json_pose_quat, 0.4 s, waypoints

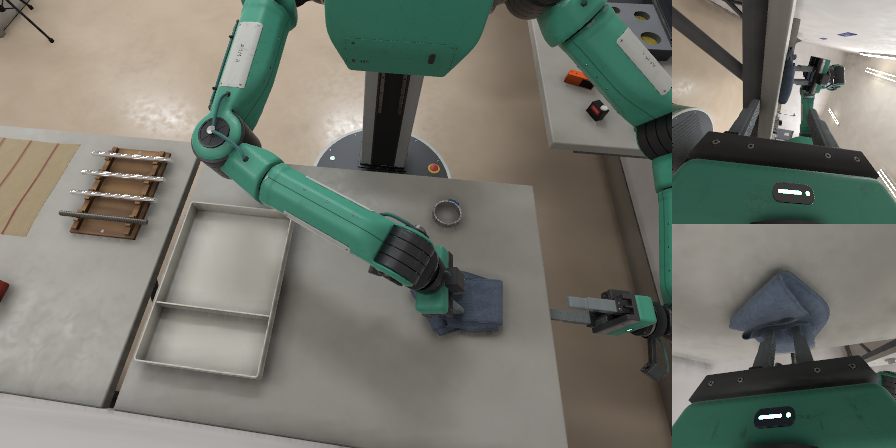R 636 158 828, 0 57 -82, -100 0 0, 25. L 622 360 813, 0 -100 -4, 0 -4 100, 70. Base. Camera 864 -13 1514, -46 -10 -88, -15 99 -3
{"right": {"position": [0.636, 0.158, 0.828], "rotation": [0.213, -0.676, 0.673, 0.212], "gripper": 0.025}, "left": {"position": [0.622, 0.360, 0.813], "rotation": [0.693, 0.720, 0.002, -0.001], "gripper": 0.070}, "base": [0.000, 0.000, 0.000]}

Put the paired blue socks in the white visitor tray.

{"right": {"position": [0.636, 0.264, 0.827], "gripper": 0.026}}
